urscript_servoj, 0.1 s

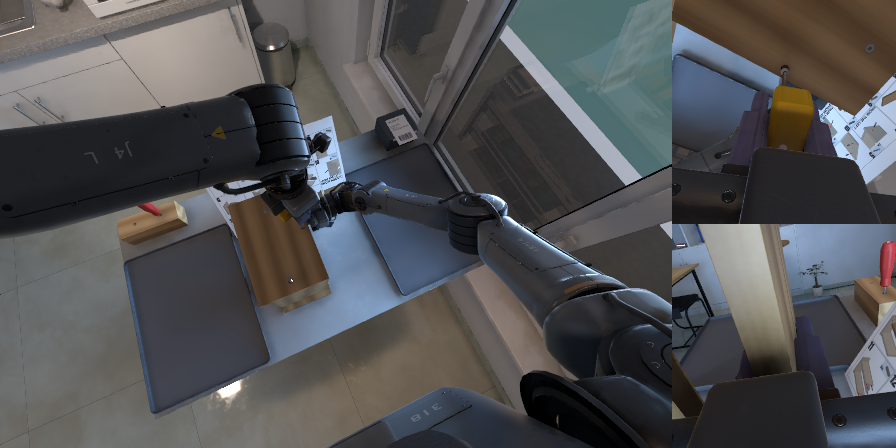R joints 43 19 -85 46 -8 63 37, 505 11 220, 2 100 1, 100 -2 0, 20. L joints 116 0 -118 98 -59 22 -65, 432 -36 434, 0 0 -100, 95 30 0, 26. Torso joints 658. Base. Camera 209 -21 964, 30 -13 -94, -40 -92 0
servoj([0.7440, 0.3385, -1.4837, 0.8011, -0.1350, 1.0956, 0.6529]) # right
rq_move(200) # right
servoj([2.0266, 0.0049, -2.0579, 1.7077, -1.0276, 0.3919, -1.1390]) # left
rq_move(186) # left
set_torso([0.658])
set_base([0.000, 0.000, 0.0000])

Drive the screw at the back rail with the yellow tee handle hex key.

servoj([0.7492, 0.3424, -1.4888, 0.8085, -0.1397, 1.0923, 0.6544]) # right
rq_move(255) # right
servoj([1.9863, 0.0205, -2.0069, 1.6969, -1.0971, 0.3609, -0.7087]) # left
rq_move(255) # left
set_base([0.000, 0.000, 0.0001])
